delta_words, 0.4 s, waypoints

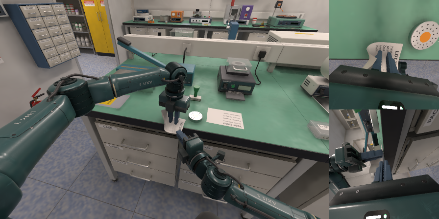R 58 407 369, -36 14 92, 11 99 -11, 2. L 37 403 444, 1 100 0, 89 -1 -45, 13. Head 15 38. Camera 1266, 0 62 79, 100 0 0

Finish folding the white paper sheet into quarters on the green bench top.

R down 1 away 1 tipaway 0 open 14 L left 1 down 6 away 1 tipaway 0 open 1
